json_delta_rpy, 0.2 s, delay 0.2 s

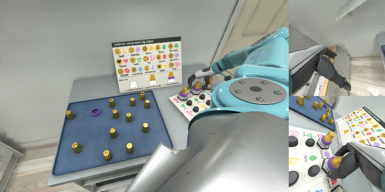R 213 -716 882, 0 0 -100, 96 29 0, 59, tips 15 10 124, 21 84 126, 4 84 126. L 521 226 1426, 0 0 -100, -100 0 0, 96, tips 15 12 123, 21 -106 124, 4 -106 125. Base. Head -52 46. Camera 104 -63 1405, 43 -55 -72, -79 -62 0

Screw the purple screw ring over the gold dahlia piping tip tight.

{"right": {"grip": 0.45, "thumb": {"thumb_x": 0.1, "thumb_y": 1.7, "thumb_z": 0.0}, "index": {"index_x": 0.0, "index_y": -3.1, "index_z": 0.0}, "middle": {"middle_x": 0.0, "middle_y": -5.3, "middle_z": 0.1}}}
